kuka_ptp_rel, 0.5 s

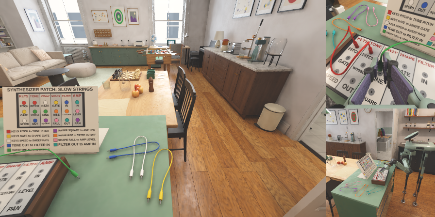R joints -117 69 52 102 109 79 -1, 485 584 110, 66 40 -64, 51 -86 0, 10. Torso joints 586. Base. Head -1 31. Camera 246 -2 490, 86 -2 -51, -2 -100 0

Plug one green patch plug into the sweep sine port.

PTP_REL {A1 -0.93, A2 -1.55, A3 0.85, A4 1.02, A5 0.69, A6 -0.52, A7 0.46}
GRIP(0.0)
